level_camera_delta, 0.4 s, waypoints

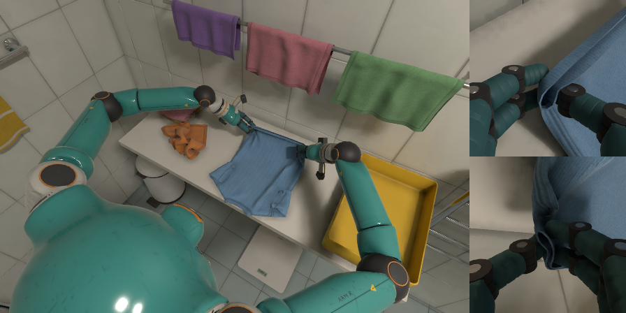R 226 731 581, -23 73 64, -97 -19 -13, 0, tips 0 -5 143, 12 6 145, -12 6 145. L 46 733 694, 67 74 9, 28 -14 -95, 0, tips 0 4 143, 12 -7 145, -12 -7 145. Base. Camera 1667, -2 79 61, 100 2 0

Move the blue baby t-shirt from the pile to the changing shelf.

R514523522499499499500t500510495i500491496m500491496 L513523523498499501500t500490495i500509496m500508497
